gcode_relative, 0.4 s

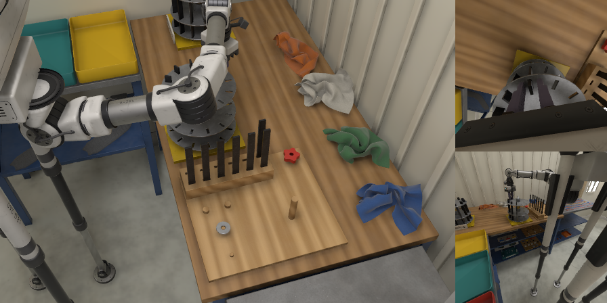R 671 324 1027, 1 0 -100, 68 -74 0, 25. Base. Camera 616 -812 1987, 4 64 -77, 100 -7 0

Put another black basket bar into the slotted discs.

G91 G1 X-0.1 Y-0.1 Z11.8 A0.0 B0.0 C0.0 S24.5
